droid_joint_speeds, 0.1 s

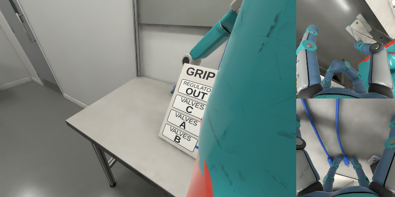R joints 22 78 -76 61 120 -45 169, 249 -650 12, -6 13 -99, -94 32 10, 104, tips 0 -95 109, 95 0 109, 0 23 123, -21 0 125. L joints 113 32 -58 73 -69 115 -16, 415 47 605, 0 0 -100, 0 -100 0, 50, tips 0 32 123, 73 0 123, 0 -32 123, 17 0 79. Torso joints 661. Base. Head -57 35. Camera 123 -73 412, 44 -69 -58, -84 -54 0

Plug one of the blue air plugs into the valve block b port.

[0.00, 0.01, 0.00, 0.02, -0.01, 0.01, 0.02, 0.15, 0.000, 0.000, 0.000, 0.000, 0.000, 0.000, 0.000, 0.000, 0.000, 0.004, 0.000, -0.011, -0.01, 0.01, 0.00, 0.01, 0.00, 0.00, 0.00, 0.61, 0.000, 0.000, 0.000, 0.000, 0.000, 0.000, 0.000, 0.000, 0.000, 0.000, 0.000, 0.000, 0.000, 0.000, 0.000, 0.00, 0.00, 0.00]
